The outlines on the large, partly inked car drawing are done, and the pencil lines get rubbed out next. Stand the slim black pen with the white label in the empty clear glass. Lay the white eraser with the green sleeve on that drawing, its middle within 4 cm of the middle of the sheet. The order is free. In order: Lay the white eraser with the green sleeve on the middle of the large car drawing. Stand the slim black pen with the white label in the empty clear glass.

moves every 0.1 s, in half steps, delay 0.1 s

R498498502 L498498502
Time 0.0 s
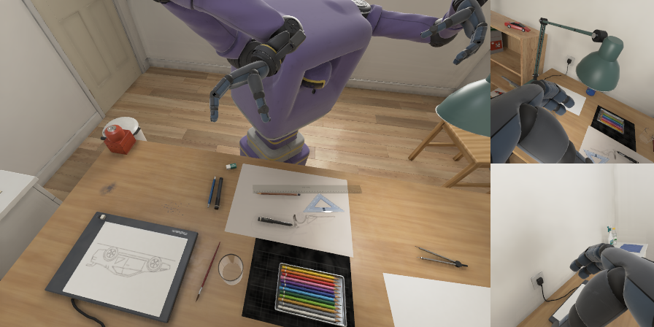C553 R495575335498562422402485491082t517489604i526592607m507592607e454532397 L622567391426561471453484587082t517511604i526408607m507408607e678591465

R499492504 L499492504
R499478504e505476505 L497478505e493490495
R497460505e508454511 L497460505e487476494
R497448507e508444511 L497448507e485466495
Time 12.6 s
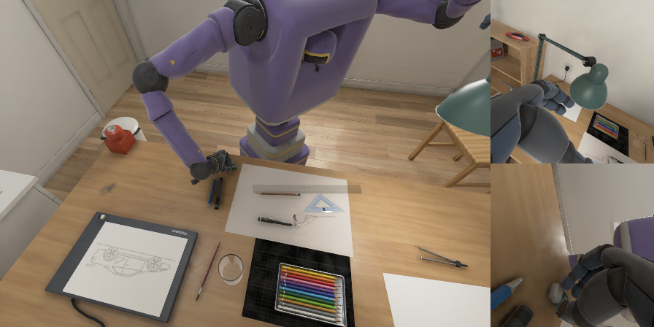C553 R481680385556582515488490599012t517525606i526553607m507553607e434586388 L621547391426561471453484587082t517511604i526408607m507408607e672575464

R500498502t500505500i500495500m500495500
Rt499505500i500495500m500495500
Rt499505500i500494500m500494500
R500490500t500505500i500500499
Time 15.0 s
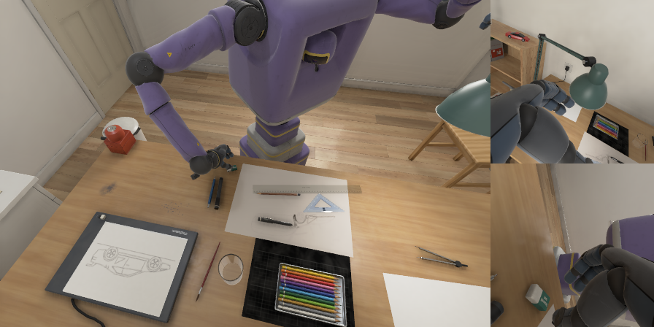C553 R483673385556582515489490599035t517515606i526566607m507566607e433580387 L621547391426561471453484587082t517511604i526408607m507408607e672575464

R505506503498502500500
R505506503
R503506504
R503506504
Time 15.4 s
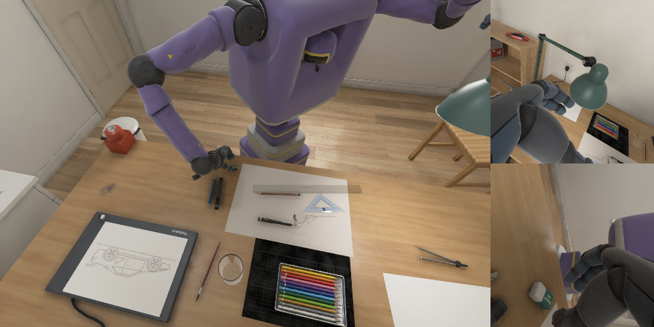C553 R484675385556582514490490599036t517514606i526566607m507566607e433581388 L621547391426561471453484587082t517511604i526408607m507408607e672575464

R503510504
R503514504500502500500
R502518502
R500522502
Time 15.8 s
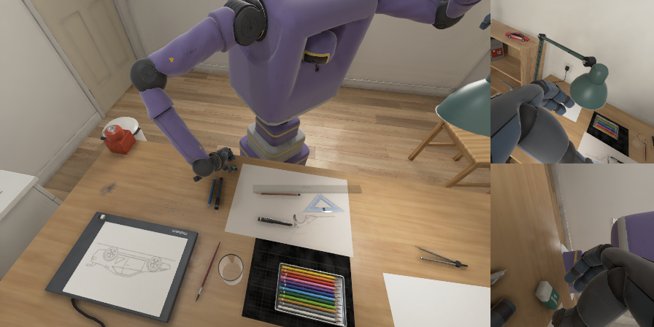C553 R484678385556582513491490599036t517514606i526566607m507566607e433584388 L621547391426561471453484587082t517511604i526408607m507408607e672575464

R500522502
R500518502
R500512502
R500506502
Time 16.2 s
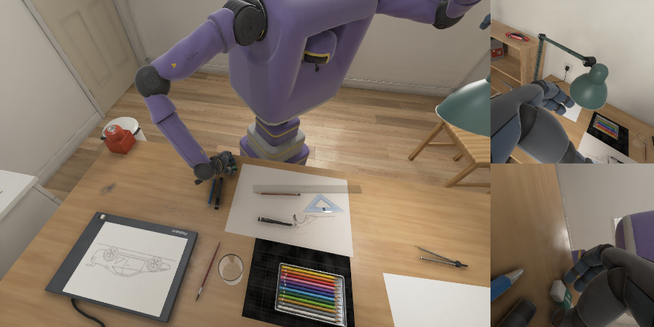C553 R485683385556582514490490599036t517514606i526566607m507566607e435589388 L621547391426561471453484587082t517511604i526408607m507408607e672575464

hold
hold
R500500502t500506500i500495500m500495500
R500496502
R500496502
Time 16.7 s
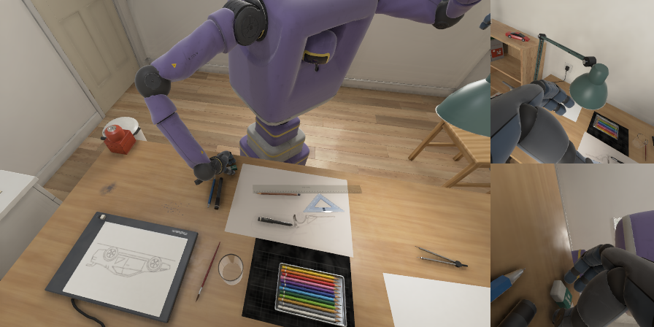C553 R485682385556582514491490599032t517517606i526565607m507565607e435589388 L621547391426561471453484587082t517511604i526408607m507408607e672575464

Rt500504500i500495500m500495500
Rt500504500i500495500m500495500
Ri500495500m500495500
Rt500504500i500495500m500495500
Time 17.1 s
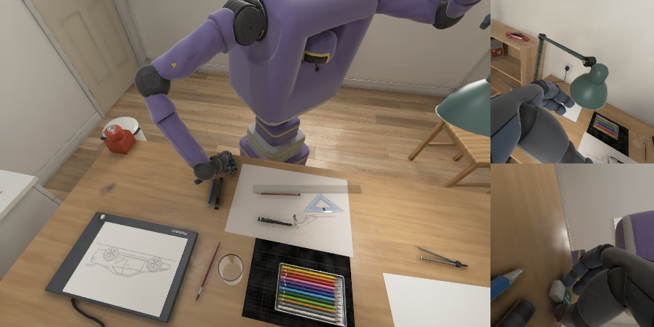C553 R485682385556582513491490599021t517522606i526559607m507559607e435588388 L621547391426561471453484587082t517511604i526408607m507408607e672575464

Rt500504500i500495500m500495500
Ri500495500m500495500
Rt500499500i500497500m500494500
Ri500500499m500494500
